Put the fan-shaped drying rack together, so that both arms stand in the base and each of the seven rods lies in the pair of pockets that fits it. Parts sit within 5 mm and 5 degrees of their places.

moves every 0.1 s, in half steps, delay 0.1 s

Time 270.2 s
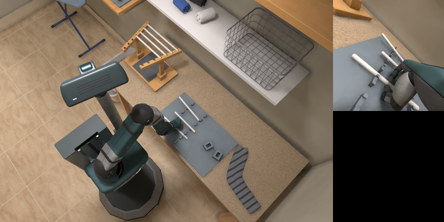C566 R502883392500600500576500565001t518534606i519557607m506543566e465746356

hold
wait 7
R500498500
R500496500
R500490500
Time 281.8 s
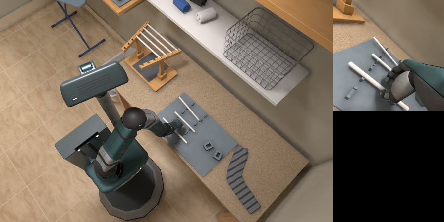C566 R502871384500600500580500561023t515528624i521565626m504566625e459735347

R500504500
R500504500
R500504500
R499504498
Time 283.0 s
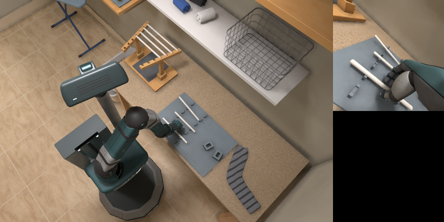C566 R502874384500600500580500561023t515528625i521566626m504566625e461737348

R500504500
hold
R497502499
R497502499
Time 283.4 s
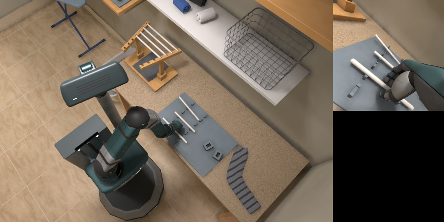C566 R502875384500600500580500561023t515528625i521566626m504566625e461738349

hold
R500502500
hold
hold
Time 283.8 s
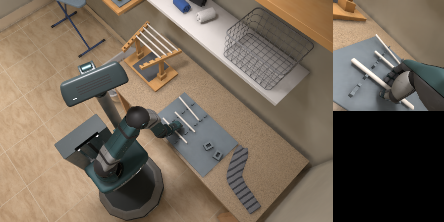C566 R501875384500600500580500561023t515528625i521566626m504566625e462738349

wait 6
Rt500506500i500493500m500495500
R503500501
Ri500493500m500495500
Rt500506500i500493500m500495500
Rt500505500i500493500m500495500
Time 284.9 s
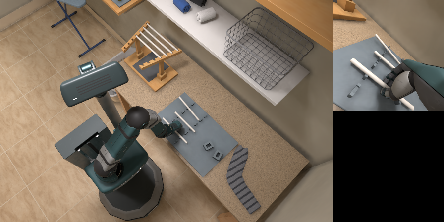C566 R502875385500600500580500561012t515533625i521559626m505561625e462738349

Rt500501500i500497499m500495500
Rt500504498i500495498m500499499
Rt501509497i500493497m500499498
Rt501511496i500492497m500498498
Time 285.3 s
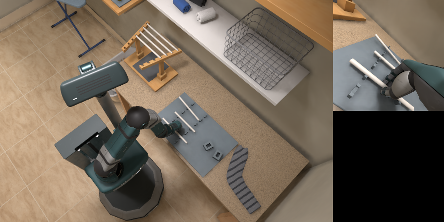C566 R502875385500600500580500561009t515533625i521557626m504558626e462738349

Rt501510497
hold
hold
R500494500
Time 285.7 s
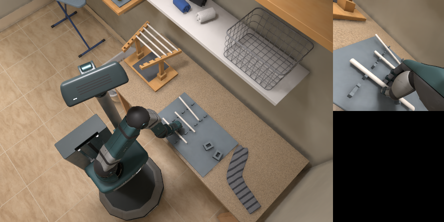C566 R502875384500600500580500561008t515535624i522556626m504558625e462738349

R500490500
R498482501
R498470501
R498450501
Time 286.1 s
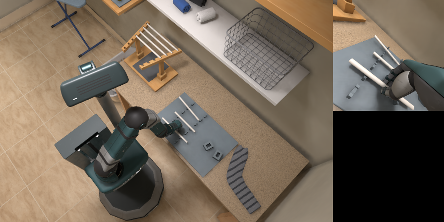C566 R502873385500600500580500561008t515534624i522556626m504558625e460737348

R503432501
R506420504
R511416511
R516412520500498500500
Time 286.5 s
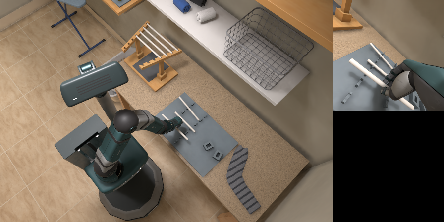C566 R502858385500600500580500561008t515534624i522556626m504558625e452728341

R521414526
R525418531500496500500
R529424538
R534430545500496500500
